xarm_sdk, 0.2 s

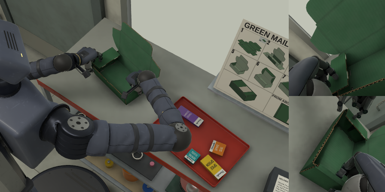R 516 -109 33, 16 -10 -98, 30 95 -5, 3, tips 14 30 124, 17 51 122, 7 45 58, -10 43 56, -22 42 51. L 500 105 74, 30 -1 -95, -95 3 -30, 27, tips 15 -17 125, 15 -76 125, 6 -44 74, -10 -40 66, -21 -39 60. Base. Camera -229 -676 1370, 46 32 -83, 58 -81 1
right.set_servo_cartesian([516.0, -109.5, 33.0, -177.1, 10.3, 163.3])
right.set_gripper_position(27)
right.move_thumb(13.7, 30.1, 124.3)
right.move_index(17.3, 51.3, 121.8)
right.move_middle(6.6, 45.0, 58.3)
right.move_ring(-9.8, 43.0, 55.9)
right.move_little(-22.0, 41.9, 51.1)
left.set_servo_cartesian([499.9, 104.6, 74.1, -162.7, 0.1, -91.9])
left.set_gripper_position(240)
left.move_thumb(15.1, -17.5, 124.8)
left.move_index(15.0, -75.6, 124.9)
left.move_middle(6.3, -43.5, 74.1)
left.move_ring(-10.1, -40.4, 66.2)
left.move_little(-21.1, -38.9, 59.7)
base.move(0.0, 0.0, 0.0)

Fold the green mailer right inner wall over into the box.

right.set_servo_cartesian([513.9, -112.1, 10.9, -176.9, 9.4, 163.3])
right.set_gripper_position(0)
right.move_thumb(16.0, 45.7, 119.8)
right.move_index(17.9, 48.7, 120.9)
right.move_middle(6.8, 44.7, 62.8)
right.move_ring(-9.9, 43.2, 55.6)
right.move_little(-21.7, 42.0, 51.1)
left.set_servo_cartesian([502.6, 104.2, 71.9, -163.0, 0.2, -91.9])
left.set_gripper_position(229)
left.move_thumb(15.2, -17.6, 124.8)
left.move_index(15.1, -74.4, 124.6)
left.move_middle(6.3, -43.7, 74.0)
left.move_ring(-10.2, -40.6, 65.7)
left.move_little(-21.2, -39.3, 59.5)
